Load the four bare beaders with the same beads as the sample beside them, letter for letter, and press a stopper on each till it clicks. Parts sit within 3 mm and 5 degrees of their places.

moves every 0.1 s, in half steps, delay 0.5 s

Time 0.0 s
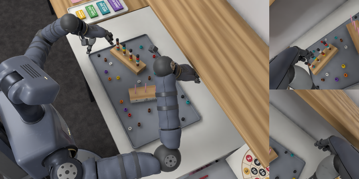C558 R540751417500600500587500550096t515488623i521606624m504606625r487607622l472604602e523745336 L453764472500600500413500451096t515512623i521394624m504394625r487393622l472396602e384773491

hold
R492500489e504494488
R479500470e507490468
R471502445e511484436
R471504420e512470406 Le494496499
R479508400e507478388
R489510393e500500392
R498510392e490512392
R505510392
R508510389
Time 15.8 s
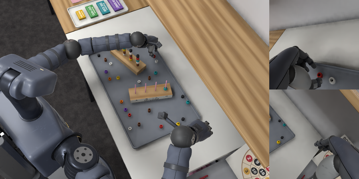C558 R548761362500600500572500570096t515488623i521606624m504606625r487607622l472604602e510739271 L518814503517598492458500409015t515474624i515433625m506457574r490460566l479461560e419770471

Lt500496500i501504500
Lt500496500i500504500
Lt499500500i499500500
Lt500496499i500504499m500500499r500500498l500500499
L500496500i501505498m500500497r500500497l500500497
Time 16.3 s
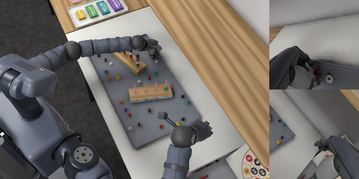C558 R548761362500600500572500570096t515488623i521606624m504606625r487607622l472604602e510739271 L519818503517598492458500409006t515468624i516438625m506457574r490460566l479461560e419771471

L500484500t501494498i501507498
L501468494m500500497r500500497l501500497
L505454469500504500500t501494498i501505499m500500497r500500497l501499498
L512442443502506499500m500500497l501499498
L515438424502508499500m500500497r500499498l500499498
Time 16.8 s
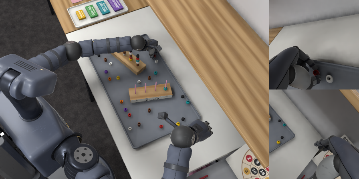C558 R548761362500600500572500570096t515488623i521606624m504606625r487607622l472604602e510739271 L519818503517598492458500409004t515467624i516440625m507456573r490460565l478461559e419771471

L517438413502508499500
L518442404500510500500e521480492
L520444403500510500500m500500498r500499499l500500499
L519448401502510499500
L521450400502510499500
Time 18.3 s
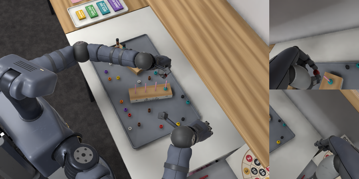C558 R548761362500600500572500570096t515488623i521606624m504606625r487607622l472604602e510739271 L529786448518598492443504418003t515466624i516440626m507456566r490459559l478460553e434761462

L510516490
L507520493
L503520498
L500522500
L500522500
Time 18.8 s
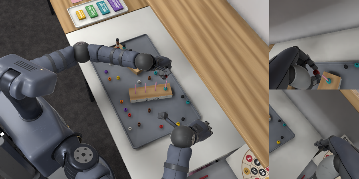C558 R548761362500600500572500570096t515488623i521606624m504606625r487607622l472604602e510739271 L530786448518598491442503418003t515466624i516440626m507456566r490459559l478460553e434761461

L498528501
L499536498
L500546500
L500550500t501496499i500505498
L498546501t500499500i500502500
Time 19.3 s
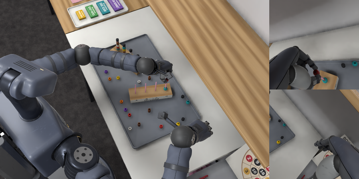C558 R548761362500600500572500570096t515488623i521606624m504606625r487607622l472604602e510739271 L531791447518598491443503418003t515466624i516440626m507456566r490459559l478460553e434763460

L498534501t500501500i500499500
L500522500t500502500i500498500
L500510500t500503500i500496500
L500504500t500504500i500495500
Lt500505500i500494500m500501503r500500502l500501502
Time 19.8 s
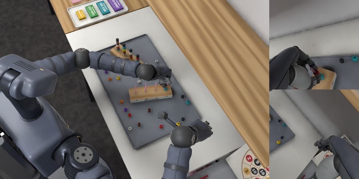C558 R548761362500600500572500570096t515488623i521606624m504606625r487607622l472604602e510739271 L531802447518598491442503418003t515466624i516440625m507456566r490459559l478460554e433769459

Li499496500m500502504r500501505l500501504
Lt500503500m500502504
L500496500m500500502r500501504l501500504
L500474500m500500502r500500502l501500502e505482507
L500450500m500500502e509470509
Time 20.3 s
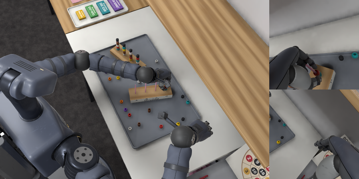C558 R548761362500600500572500570096t515488623i521606624m504606625r487607622l472604602e510739271 L531807447518598491443503418010t515471624i516435626m507456566r490459559l478460554e432772458

L498424501r500500501l500500501e511458509
L496416505500498500500m500499502
L493438525500494500500
L489472551500490500500
L483502577498484501500m499499501
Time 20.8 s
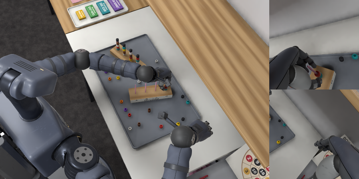C558 R548761362500600500572500570096t515488623i521606624m504606625r487607622l472604602e510739271 L531802447518598491443503418014t515474624i515432626m507458571r490460565l479461559e433769459

L480520590498478501500m499499501
L479532595498474501500
L479536593498474501500
L480542590498474501500
L481544589498474501500e485506510
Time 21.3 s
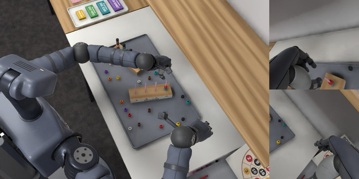C558 R548761362500600500572500570096t515488623i521606624m504606625r487607622l472604602e510739271 L529789457518598493449503414015t515474624i515432626m507457573r490460566l479461560e432762463

L482546586500476500500e489506508
L483544577500478500500e493504505
L486542556500484500500e496508501
L491532536500492500500
L496518515500496500500
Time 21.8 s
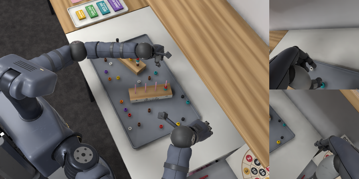C558 R548761362500600500572500570096t515488623i521606624m504606625r487607622l472604602e510739271 L524800481518598495471500404015t515474624i515432626m506457574r490460566l479461560e427765467

L498506504
hold
hold
L503516500
L507534500
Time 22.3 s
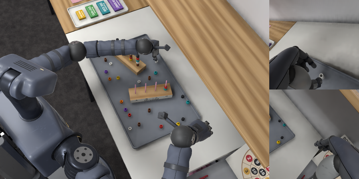C558 R548761362500600500572500570096t515488623i521606624m504606625r487607622l472604602e510739271 L521809495519598497482500402015t515474624i515432626m506457574r490460566l479461560e426767467

L506540498
L502534499t500496500i500505500
L500526500i500506500
L500516500t500496500i500506500
Lt500496500i501507499
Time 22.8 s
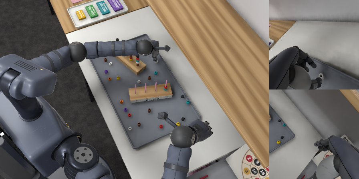C558 R548761362500600500572500570096t515488623i521606624m504606625r487607622l472604602e510739271 L521813495519598497483500401015t515474624i515432626m506457574r490460566l479461560e427768466

Li501506500
Lt500497500i501506500
Lt500499500i500501500
L498498501t500496499i500504498m500500499r500500498l500500499
L498486501m500500497r500500497l500500497
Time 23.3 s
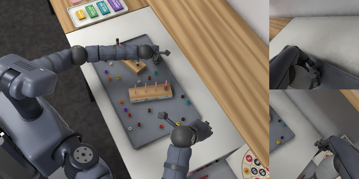C558 R548761362500600500572500570096t515488623i521606624m504606625r487607622l472604602e510739271 L522818495519598497483500401008t515470624i515437626m506457574r490460566l479461560e427771464

L500472497t501493498i501506498
L504456478500506500500m500500497r500500497
L506446457500512500500m500500497r500500497l501499498
L508440438502518499500m500500497l501499498
L512436426502522499500m500500497r500499498e503480508
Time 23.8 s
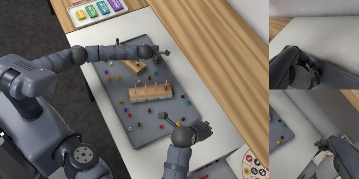C558 R548761362500600500572500570096t515488623i521606624m504606625r487607622l472604602e510739271 L522818495519598497483500401005t515468624i516442625m506456574r490460565l479461559e427771465

L514438419502524499500i500506499l500500498
L515442416503526500500m500500498r500499499
L515446414501528502500r499499499l500500499
L515448414500526500500
L515456414500524500500
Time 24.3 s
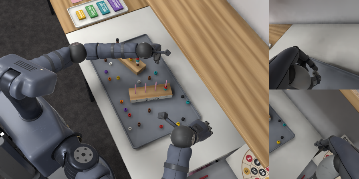C558 R548761362500600500572500570096t515488623i521606624m504606625r487607622l472604602e510739271 L523803482519598496471501404003t515467624i516442625m506456568r490460561l479460555e426767467

L515464416502520499500
L512476433502514499500e519486485
L507488451500510500500
L503496476
hold
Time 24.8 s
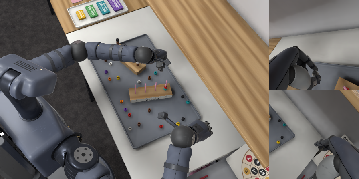C558 R548761362500600500572500570096t515488623i521606624m504606625r487607622l472604602e510739271 L527789459518598493449503414003t515467624i516442626m506456567r490458559l479460554e431763464

hold
L500500500
hold
L505504497
L515512490503500498500e509496491
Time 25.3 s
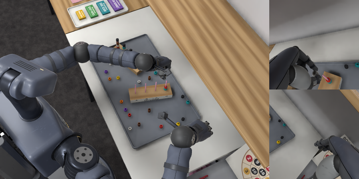C558 R548761362500600500572500570096t515488623i521606624m504606625r487607622l472604602e510738271 L529786448518598492443504418003t515467624i516442626m506456567r490458559l479460554e434761462

L515518487e508490494
L507520493e503492500
L502520499502500499500e498502501
L498520501e498506501
L498528501
L500540500
